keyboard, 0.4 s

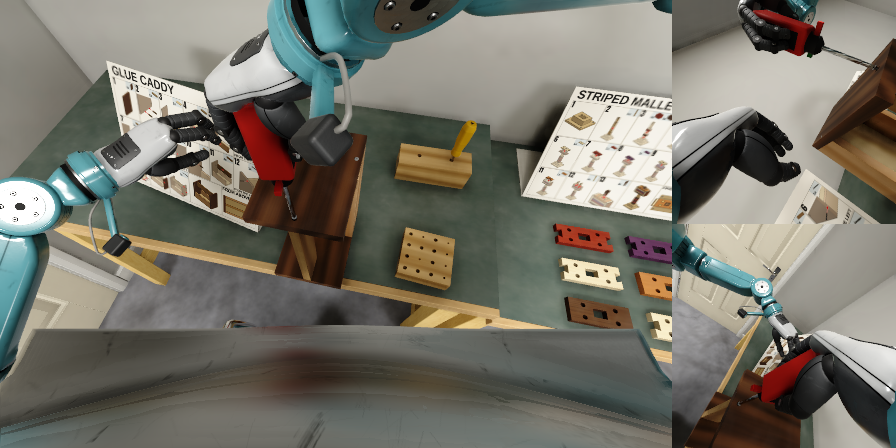R -72 244 214, 0 100 5, -90 -2 43, 34, tips 1 23 122, 21 69 124, 5 76 125. L -207 354 329, 42 65 63, -62 72 -32, 21, tips 15 -29 124, 21 -64 126, 4 -65 125. Base. Head 0 62. Camera 1479, 0 88 47, 100 0 0

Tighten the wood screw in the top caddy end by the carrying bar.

R> f2 x15
